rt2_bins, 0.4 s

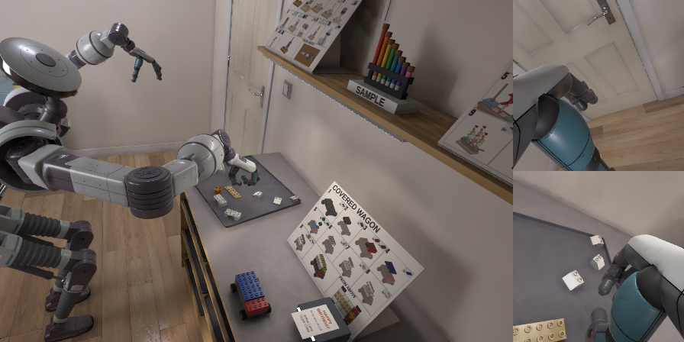R 826 -325 88, 4 -3 -100, 89 -45 5, 10, tips 24 37 133, 26 80 136, 8 54 93. L 599 481 330, 0 0 -100, -98 -18 0, 119, tips 21 14 152, 30 -130 154, 6 -130 154. Camera 269 -1279 866, 46 71 -53, 87 -47 11

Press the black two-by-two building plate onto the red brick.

0 152 193 124 128 128 181 234 128 128 128 128 128 128 128 128 128 128 128 128 128 128 128 0 128 128 128 128 128 128 128 128 128
